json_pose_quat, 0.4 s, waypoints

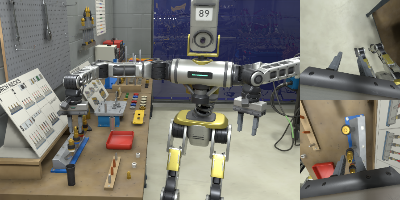R 470 -470 133, 0 0 -100, 34 -94 0, 27. L 375 223 182, 0 0 -100, -46 -89 0, 47. Base. Camera 1493 156 618, -92 -27 -29, -28 96 1
{"right": {"position": [0.470, -0.470, 0.133], "rotation": [0.001, 0.985, 0.174, 0.001], "gripper": 0.027}, "left": {"position": [0.375, 0.223, 0.182], "rotation": [0.001, 0.971, -0.238, 0.000], "gripper": 0.047}, "base": [0.000, 0.000, 0.000]}

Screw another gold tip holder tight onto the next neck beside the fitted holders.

{"right": {"position": [0.470, -0.471, 0.133], "rotation": [0.002, 0.817, 0.576, 0.002]}, "left": {"position": [0.375, 0.223, 0.183]}}
